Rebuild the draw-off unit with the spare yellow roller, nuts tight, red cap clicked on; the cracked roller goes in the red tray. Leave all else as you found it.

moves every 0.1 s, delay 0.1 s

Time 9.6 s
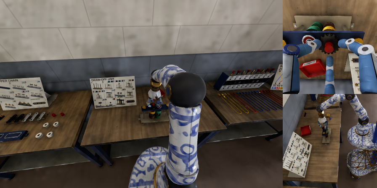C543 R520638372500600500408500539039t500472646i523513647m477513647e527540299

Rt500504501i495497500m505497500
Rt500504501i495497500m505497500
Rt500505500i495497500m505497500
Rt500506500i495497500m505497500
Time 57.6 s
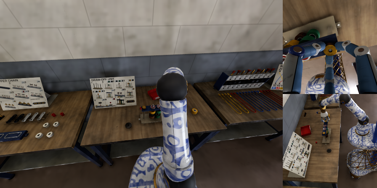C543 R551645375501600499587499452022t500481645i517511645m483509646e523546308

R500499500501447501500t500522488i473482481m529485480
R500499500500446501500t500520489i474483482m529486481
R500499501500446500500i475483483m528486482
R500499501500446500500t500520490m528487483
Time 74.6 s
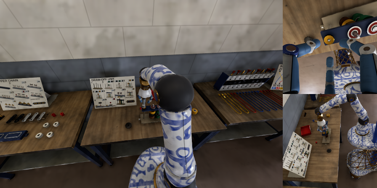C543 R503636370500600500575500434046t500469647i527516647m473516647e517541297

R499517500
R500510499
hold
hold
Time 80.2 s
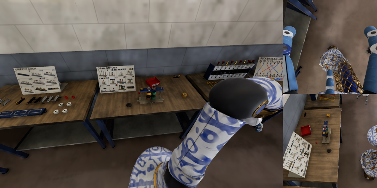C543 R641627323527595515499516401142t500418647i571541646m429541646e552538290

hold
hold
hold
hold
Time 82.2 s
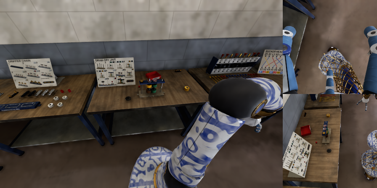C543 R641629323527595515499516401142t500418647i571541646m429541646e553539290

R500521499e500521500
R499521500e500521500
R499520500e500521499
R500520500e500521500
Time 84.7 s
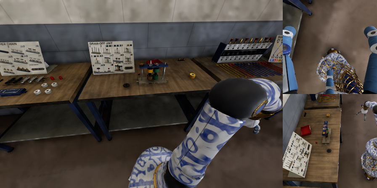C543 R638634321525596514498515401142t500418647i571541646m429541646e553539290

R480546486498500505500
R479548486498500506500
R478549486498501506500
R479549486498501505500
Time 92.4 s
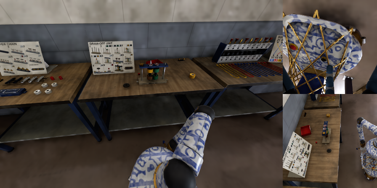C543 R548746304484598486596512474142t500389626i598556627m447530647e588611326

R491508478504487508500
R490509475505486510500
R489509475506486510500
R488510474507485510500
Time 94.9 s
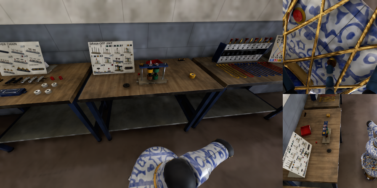C543 R536764271460591492588541523142t500389626i598556627m447530647e607642294

R499505499
R499505500
R500504500
R500503500
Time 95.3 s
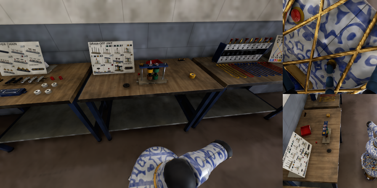C543 R536766271460591492588541523142t500389626i598556627m447530647e607644293

R500502500
R500500500m500501500
Rm500502500
Rm500503500
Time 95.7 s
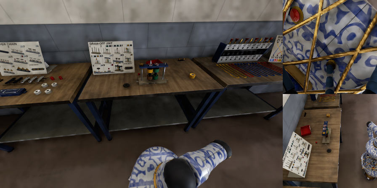C543 R536766271460591492588541523142t500389626i598556627m447530647e607644294

hold
Rm499502500
hold
Rm498501499
hold
R499500501m497501499
R497500503m498500500
R496500504
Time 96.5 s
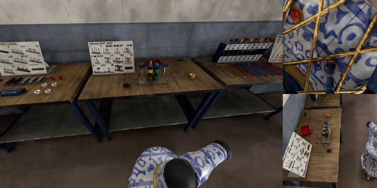C543 R536766271460591492588541523142t500389626i598556627m445532646e606644294

R496499505m501499501
R495499506m504498501
R494500506m506497501
R494500506m508498501
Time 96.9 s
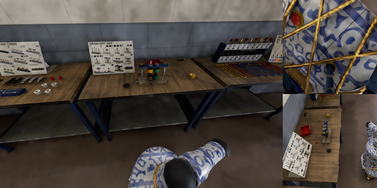C543 R534766273460591492588541523142t500389626i598556627m445531647e605644297

R495500506m508498501
R495501506m503500501
R496500505m497501500
R497500503
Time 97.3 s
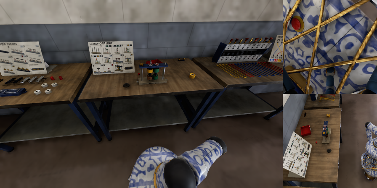C543 R532766276460591492588541523142t500389626i598556627m452529648e604645300

Rm496501499
hold
hold
R501498500499500499500
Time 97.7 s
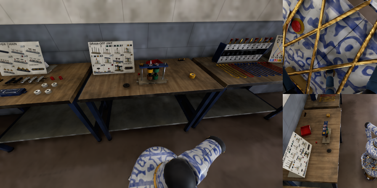C543 R531766276460591492588541523142t500389626i598556627m447530647e603645300

R502497499498500497500
R502496498497501495500
R502496498497501494500
R502496498497501495500
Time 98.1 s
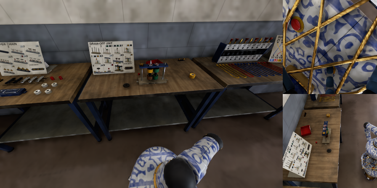C543 R532765275466593489591536520142t500389626i598556627m447531647e601644305

R502497499498501497500
R501499500499500498500
hold
hold
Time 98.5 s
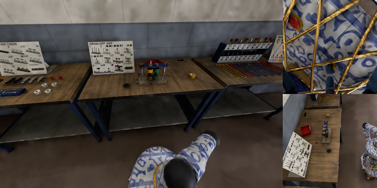C543 R533764275469594487592533519142t500389626i598556627m447531647e599643308

hold
Rm493504502
hold
Rm493504501
Rm491505500
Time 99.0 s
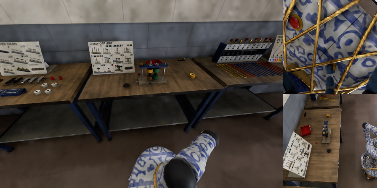C543 R533764275469594487592533519142t500389626i598556627m440535648e599643308

Rm491505499
Rm491505498
hold
hold
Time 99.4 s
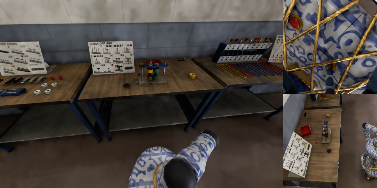C543 R533764275469594487592533519142t500389626i598556627m430540647e599643308

hold
R502501497
R503502494
R504503492
R505503492
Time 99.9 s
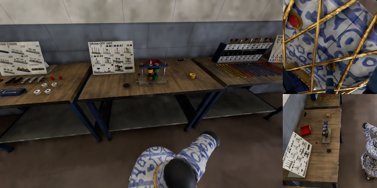C543 R533765273469594487592533519142t500388626i598556627m430541647e600644306

R505503493
R504503495
R504502495
R504502495
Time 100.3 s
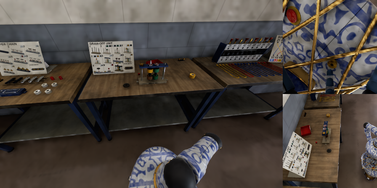C543 R535766271469594487592533519142t500388626i598556627m430541647e601645303

hold
hold
hold
R500503499
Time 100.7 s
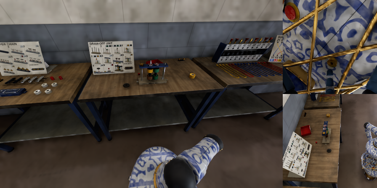C543 R536767270469594487592533519142t500388626i598556627m430541647e602645303

R501506498
R501507499
R500506500
R498503501
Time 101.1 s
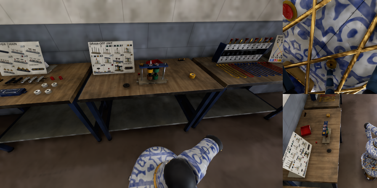C543 R536770269469594487592533519142t500388626i598556627m430541647e601647302

R498501503
R497500504
R497500504
R496500504m499500500
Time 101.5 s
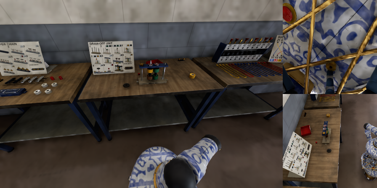C543 R535770271469594487592533519142t500388626i598556627m429541646e600648303

R496500505
R495500506m500500501
R495500506
R496500505m503499502
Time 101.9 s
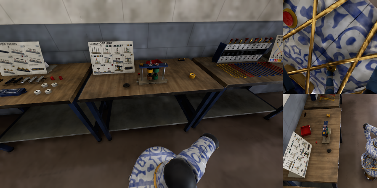C543 R533770273469594487592533519142t500388626i598556627m427542646e599648306

R497500504m505499503
Rm506498502
Rm506498502
Rm502499499
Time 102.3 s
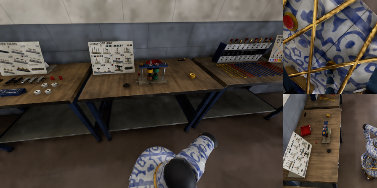C543 R532770274469594487592533519142t500388626i598556627m432540648e598648307

Rm499500497
Rm495501495
Rm496501498
Rm499500500
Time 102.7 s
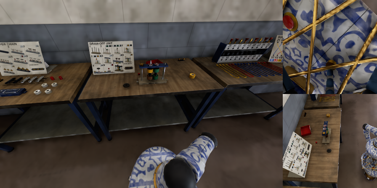C543 R532770274469594487592533519142t500388626i598556627m430540645e598648307

Rm513493502
Rm513493502
Rm511494501
Rm511494500
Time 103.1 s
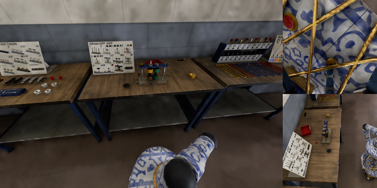C543 R532770274469594487592533519142t500388626i598556627m441534647e598648307

Rm511494499
Rm512493499
Rm512493498
Rm509495498
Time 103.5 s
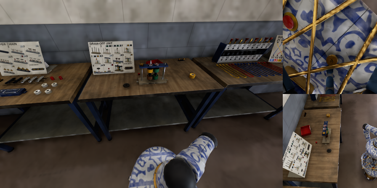C543 R532770274469594487592533519142t500389626i598556627m452527646e598648307

Rm504498500
Rm496503502
Rm491507503
Rm489508502
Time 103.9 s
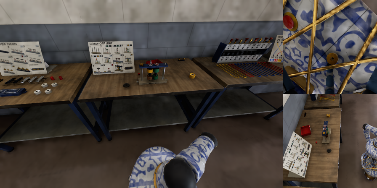C543 R532770274469594487592533519142t500389626i598556627m452528647e598648307

Rm494504500
Rm499500499
Rm502498499
Re505500493
Re508501487
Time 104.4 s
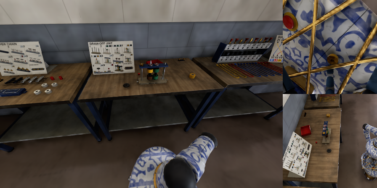C543 R533770274469594487592533519142t500389626i598556627m448531647e599648306

R500499500
R502499499500501501500
R504499499500502501500
R505499502500502499500
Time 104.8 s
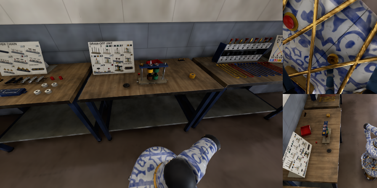C543 R533770274468594487592534519142t500389626i598556627m448530647e601648302

R505500506501503496500
R506500508504506493500e505503488
R505500507505507493500e508504483
R500499505502504498500e505501490
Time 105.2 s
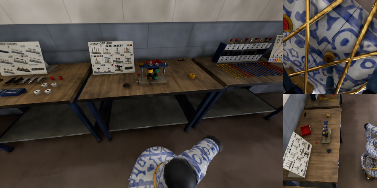C543 R536770276474596493595527513142t500389626i598556627m448530647e603648298

R496498504500501504500e503498495
R495497502503498507500e507497487
R496496500506497507500
R496495499508497507500m500499500
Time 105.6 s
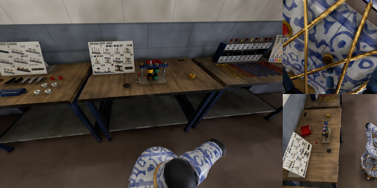C543 R534769278469595496594532514142t500389626i598556627m448531647e606647293

R497496499508497507500m501498500
R498496499507498507500
R498496499506500506500
R499496499506501506500
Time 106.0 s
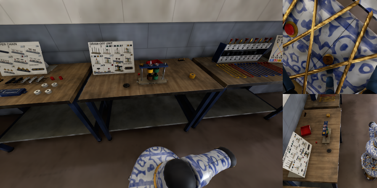C543 R533767278460591505590539521142t500389626i598556627m448530646e610647280

R499497499507500507500m501500501
R499496498508498507500
R499496497508498506500m501501501
R499496497508498506500m501501500
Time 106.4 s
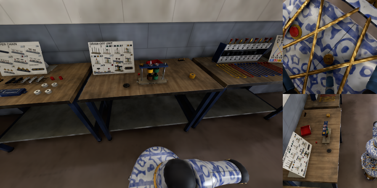C543 R532765277451586513586544527142t500389626i598556627m448530647e612646265

R499497497507498505500m501500499
hold
Rm500499499
hold
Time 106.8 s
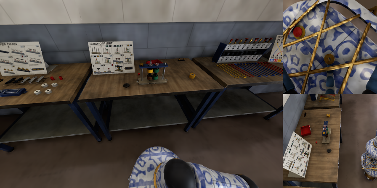C543 R531764277447582519583546532142t500389626i598556627m449530646e612646256

Rm499500500
hold
hold
Re501500508
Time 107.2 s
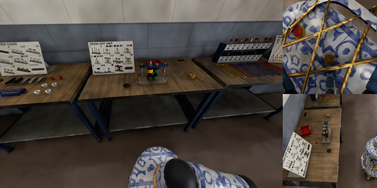C543 R531764277446582519583547532142t500389626i598556627m448530646e612646256

Re501500515
Re501499518
Re501499520
Re500500525
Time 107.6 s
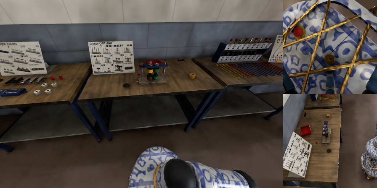C543 R531764277446582519583547532142t500389626i598556627m448530646e612646263

Re499499531
R501500501e496500536
Re493501543
Re488503549
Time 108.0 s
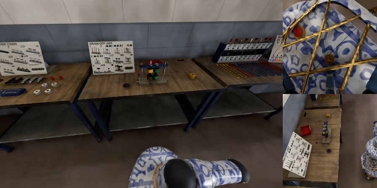C543 R531764277446582519582547532142t500389626i598556627m448530646e611646278

Re483505553
R500501500e477507554
Re471509554
R499500500e465510552
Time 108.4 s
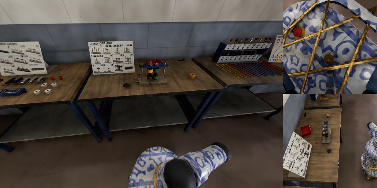C543 R531764277446582519582547531142t500389626i598556627m448530646e602649300

Re460512549
Re455514545
R500501501e451516539
R499500501501500499500e458514529
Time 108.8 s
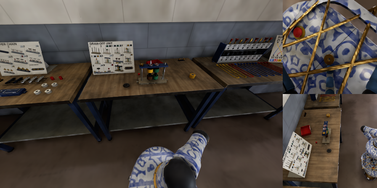C543 R531764277445582518582548531142t500389626i598556627m448530646e583654319

R497500502m501499501e476508514
R498500501499500498500
R500501501497500497500m502498501
R503501500494501495500
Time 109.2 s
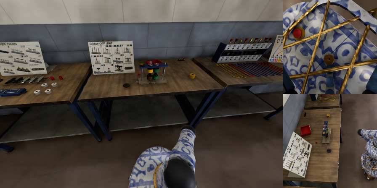C543 R531764277447583517583546531142t500389626i598556627m448530647e577655324

R505500500491502493500m500499500
R506500500489503491500m500501500
R506499500488503489500
R505496500487503488500
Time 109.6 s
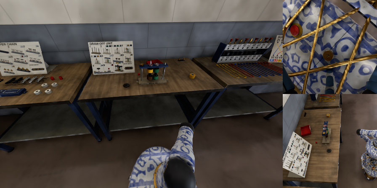C543 R533765277457590508589540523142t500389626i598556627m449529647e572650330

R505493501487503488500e470481524
R503492504488504489500e464481524
R500492507489505489500
R498492510490507489500
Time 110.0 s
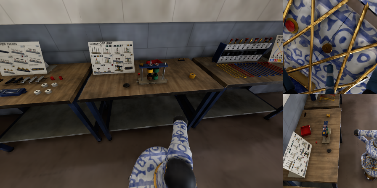C543 R536762277473596493595528511142t500389626i598556627m449530647e559642339

R495493514493508489500
R493495515495509490500
R491499515497508491500
R490503515499507492500
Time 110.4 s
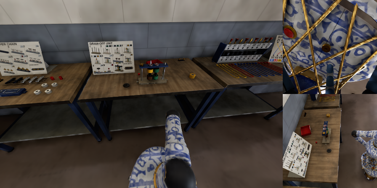C543 R534760283486598485599513497142t500389626i598556627m449530647e547635344

R489505514500506492500
R489505512500505493500
R491504509500504494500
R494503506500503497500
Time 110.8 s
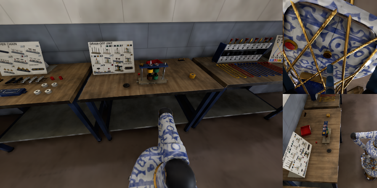C543 R530762288496599486599503489142t500389626i598556627m449530647e535634345

hold
hold
hold
Rm490505501
Rm491505501
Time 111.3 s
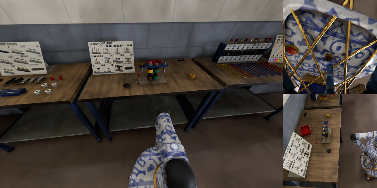C543 R529763289497599486599501487142t500389626i598556627m448531648e534634345

R500500500500500499500m491505501
Rm491505500
R500500501500500500500m491505499
Rm491505498
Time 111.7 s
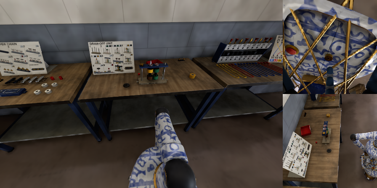C543 R529763289498599486599500487142t500389626i598556627m434538648e533634345

hold
hold
hold
R495503499501498500500
R490506499501497500500
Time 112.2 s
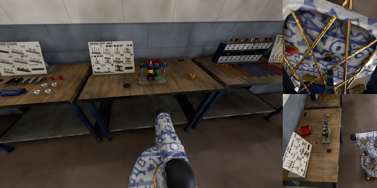C543 R529763290498599486599500487142t500388626i598556627m429541647e532634345

R488507499501496499500
R489507497501495499500
R492510493502494499500e477514494
R494514490502493500500e478519492
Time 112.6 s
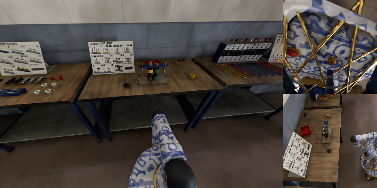C543 R524766289500599488600500494142t500388626i598556627m429541646e524638344

R496513488502495500500e484519492
R499510488501497500500e491516493
R501508490500498500500e497512495
R502507493e500509497
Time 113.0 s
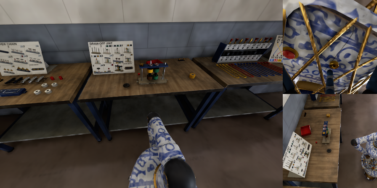C543 R523771284500599489600500500142t500388626i598556627m429541646e519645341

R503506495e502508498
R503506498e503507498
R502503501e502503499
R500501503e501499500
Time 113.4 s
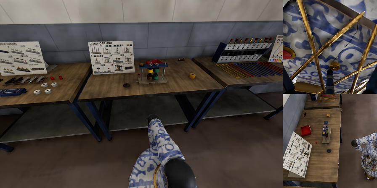C543 R524774282500599489600500501142t500388626i598556627m429541646e520648340

R500500504e499497501
R500500505e500497501
R500500506m501500501e501496502
R499499507e500495502
